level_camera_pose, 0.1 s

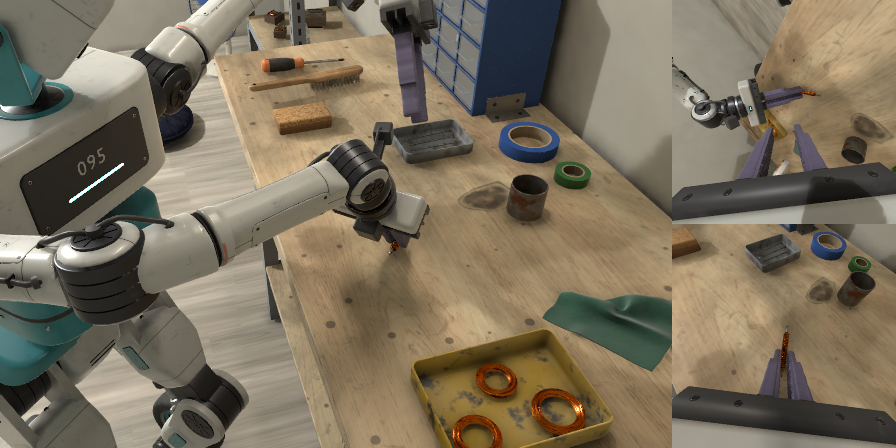R 90 645 753, 27 82 50, 88 -1 -47, 11. L 113 466 828, 9 72 -69, 33 63 70, 38. Camera 678, -1 63 77, 100 1 0
R523661438527582550588499453011 L528617457509572431533563570038

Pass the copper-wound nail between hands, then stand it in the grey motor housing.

R523655439532573560589499454000 L530616458509570429533565568038
